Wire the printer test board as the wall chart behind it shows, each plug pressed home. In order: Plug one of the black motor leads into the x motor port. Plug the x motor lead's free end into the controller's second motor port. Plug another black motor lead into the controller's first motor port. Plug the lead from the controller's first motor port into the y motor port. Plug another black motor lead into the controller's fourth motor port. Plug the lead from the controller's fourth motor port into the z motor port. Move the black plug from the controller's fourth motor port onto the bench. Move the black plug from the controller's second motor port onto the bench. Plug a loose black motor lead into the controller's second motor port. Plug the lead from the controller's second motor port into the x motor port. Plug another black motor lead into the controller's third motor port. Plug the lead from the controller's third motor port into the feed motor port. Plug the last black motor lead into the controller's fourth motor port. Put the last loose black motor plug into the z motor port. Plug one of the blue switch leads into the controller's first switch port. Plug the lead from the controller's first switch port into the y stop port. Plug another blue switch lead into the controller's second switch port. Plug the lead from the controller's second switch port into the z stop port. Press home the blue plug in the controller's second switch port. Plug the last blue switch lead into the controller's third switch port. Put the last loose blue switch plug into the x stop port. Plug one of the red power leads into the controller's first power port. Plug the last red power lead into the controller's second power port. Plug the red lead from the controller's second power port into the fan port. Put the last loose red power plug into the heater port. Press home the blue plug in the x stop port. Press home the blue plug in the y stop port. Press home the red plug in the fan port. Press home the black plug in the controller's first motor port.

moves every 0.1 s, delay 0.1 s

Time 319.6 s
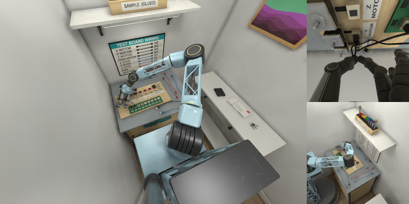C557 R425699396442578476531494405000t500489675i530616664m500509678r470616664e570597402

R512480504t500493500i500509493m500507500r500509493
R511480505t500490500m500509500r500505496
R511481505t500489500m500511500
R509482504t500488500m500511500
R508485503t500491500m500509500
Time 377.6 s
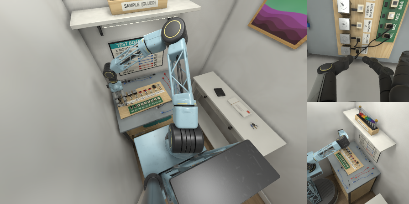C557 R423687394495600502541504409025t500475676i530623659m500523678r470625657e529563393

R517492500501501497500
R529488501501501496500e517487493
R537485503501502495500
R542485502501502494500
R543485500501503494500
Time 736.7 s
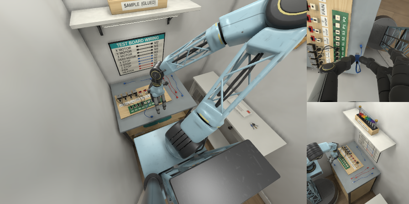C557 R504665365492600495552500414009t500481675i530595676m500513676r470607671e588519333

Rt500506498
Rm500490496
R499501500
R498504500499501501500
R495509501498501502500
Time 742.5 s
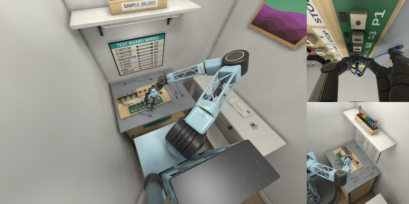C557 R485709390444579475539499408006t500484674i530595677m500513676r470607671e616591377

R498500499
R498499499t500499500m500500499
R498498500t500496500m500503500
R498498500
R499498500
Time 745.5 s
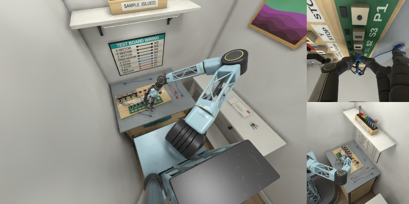C557 R483708390444579475539498408008t500484675i530603673m500515678r470600675e615591377

R500508500i500496502
R500509500t500527486i500494503r500498501
R500508499
hold
Ri500497501r500499500
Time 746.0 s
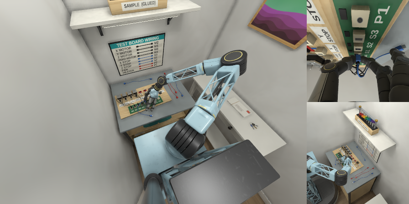C557 R483710390443579475539499408008t500484675i530598675m500515678r470596676e615592378

R500504499
R500502499
R500501499
R500500499
hold
hold
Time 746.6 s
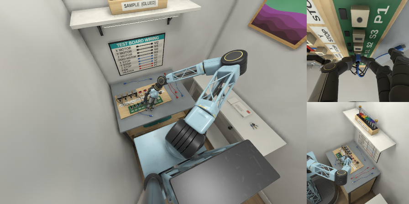C557 R484709390444579475539498408008t500484675i530595676m500515678r470595676e615592378

hold
Rt500514494m500477490
Rt500501500m500499500
Rt500499500m500501500
R500499500
R502497500t500500499
R504493501t500500499m500500499
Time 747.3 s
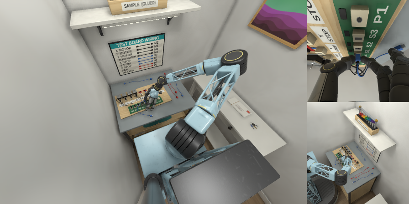C557 R484709390444579475539498408013t500481676i530595676m500517678r470595676e615591377

R506487502t500497499m500503499
R508482504t500499499m500502500
R509478504t500496500i500507497m500505500r500507497
R510475504t500495501i500516491m500505501r500517491
R509478504i500519489r500517490
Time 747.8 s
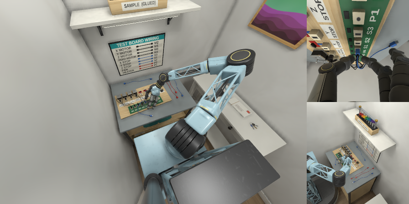C557 R488699391444579475539499408021t500477675i530603673m500522678r470603673e620587371

R507483504i500516489r500516489
R505490503t500498500i500513490m500501500r500514489
R503494501i500509492r500511492
Rt500499500i500506495
Rr500503498
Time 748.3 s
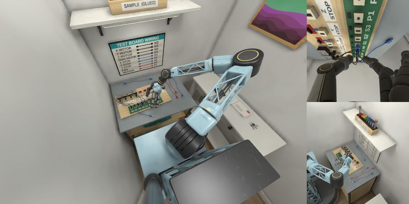C557 R491694393444579475539498408026t500474676i530622659m500524678r470623658e623585368

Ri500502499r500501499
hold
R500499500r500501499
R502498498501501498500r500503497
R504496494502501494500
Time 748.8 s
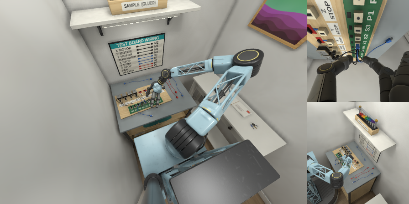C557 R491694392444579475539498408026t500474676i530625657m500524678r470623659e623585368

R507493490504501490500e481459496
R508492488505501487500e477454494
R510491486505501485500
R509492485505501485500
R508494486505501484500
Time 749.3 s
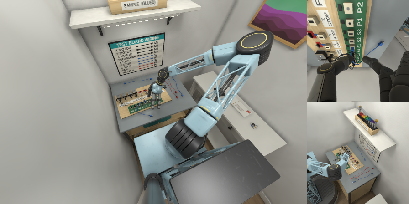C557 R496690386463591484536498407026t500474676i530625657m500524678r470623659e609558364

R508496486505501484500
R508497487504501484500
R507497486504501485500
R506498487505501485500
R504500486505501485500
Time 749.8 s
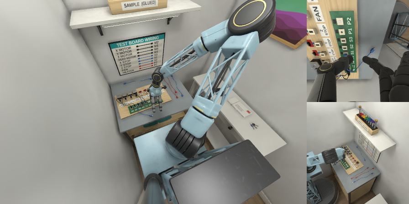C557 R500689380486599491533497406026t500474676i530625657m500524678r470623659e588538361

R502501485505501484500e445476499
R502503485505501484500
R501504484505501484500e454493509
R499506482505501484500e462504517
R497508481505501484500e465514525
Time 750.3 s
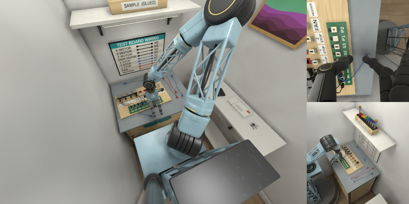C557 R502691372515599502530497405026t500474676i530625657m500524678r470623659e559528363

R496510480505502485500e464521530
R494511480505502485500e463527533
R494511482505501484500e460533536
R493513484505501484500e457539537
R492514485505501484500e454543536
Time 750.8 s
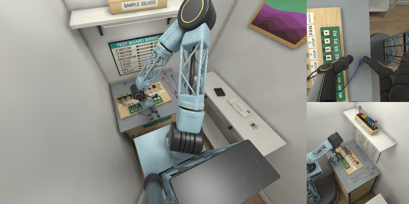C557 R500695363538592509527498404026t500474676i530625657m500524678r470623659e544538376

R492515487505501484500
R492514490505501485500
R492515493505501485500
R492518495505502484500e444539512
R493521496505502484500
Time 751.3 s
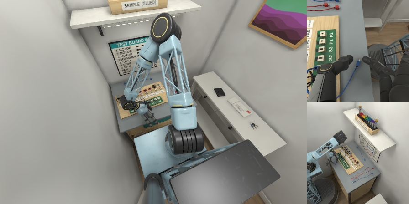C557 R497702358561577516525500403026t500474676i530625657m500524678r470623659e517556388

R493522496504501485500
R495521496504501487500e448533499
R496519497504501489500
R496514499503500492500
R497510499502500495500
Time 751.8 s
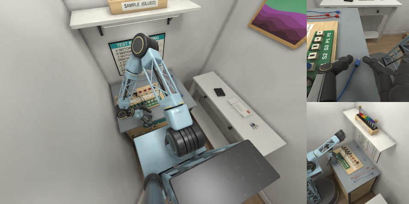C557 R495713357578559519523501403026t500474676i530625657m500524678r470623659e491576390

R499504500501500497500
hold
hold
hold
R501504500500499501500t500501500m500499500
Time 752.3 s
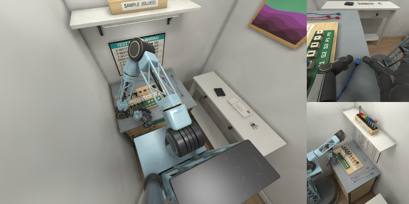C557 R494714357580556520523502403026t500474676i530625657m500524678r470623659e486581389

R501508500
R500509499500499501500
R499508499t500501500m500498500r500502498
R500507500500500501500t500502500m500496499
R501506500500500501500t500506498i500497502m500490496r500499500
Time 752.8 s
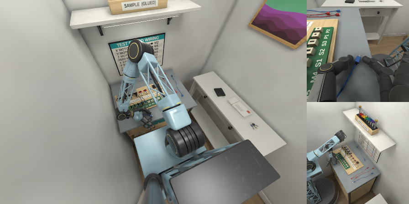C557 R494718356579557521524502403022t500476676i530625657m500521678r470622660e484583390

Rt500501500i500499500m500498500r500503497
R500501500i500501499m500503501r500505496
Rt500498501m500505502r500505496
Rt500501501m500499501r500504496
Rt500503501m500496501
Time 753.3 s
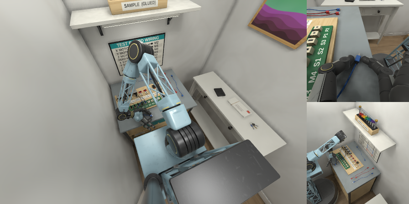C557 R494719357579558521524502403019t500478675i530625657m500520678r470624658e484584390

hold
Rt500505500m500494500
Rt500505500m500494500
Rt500506499m500493499
Rt500506497i500498502m500490495r500503498
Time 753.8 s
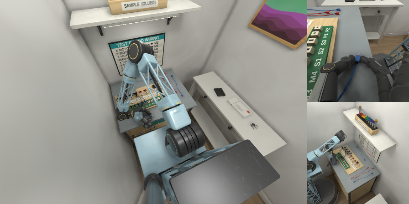C557 R494719357579557521524503403012t500481676i530625657m500516679r470621661e484584390

Rt500512495i500493506m500480491r500499501
R501500500t500516492m500473486r500495504
R500497500t500516493i500492506r500492506
R501492500t500514494i500492506m500477489r500492506
R502487501t500508497i500492506m500484493r500492506
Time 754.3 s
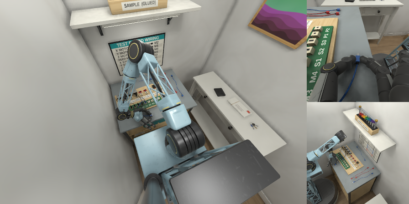C557 R494718357579558521524502403008t500483675i530615665m500514678r470614666e485582389

R506481502499500502500t500506498i500492505m500487495r500492505
R512475503497500505500i500492505r500492505e531467500
R513477503497500506500i500492505
R508488502t500508498i500492505m500485494r500494503
Rt500507498i500494503m500487494
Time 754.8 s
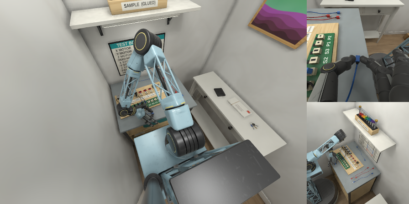C557 R498708358575563519524501403009t500482675i530604672m500515678r470605672e494571389

R499500500i500497501r500495503
Ri500498501r500495502
Ri500497501
hold
R504498502499500502500r500498501
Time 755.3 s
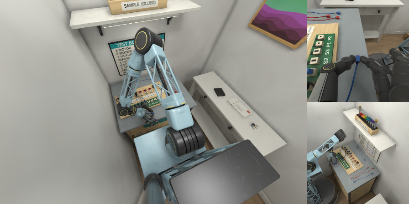C557 R498708358575563519524501403009t500482675i530597675m500515678r470596675e496570389

R511493505498500504500i500498501
R520488509497499507500t500508497m500485494
R526483512497499510500t500507498m500487495e554465496
R529481513496499512500
R529481514496499512500
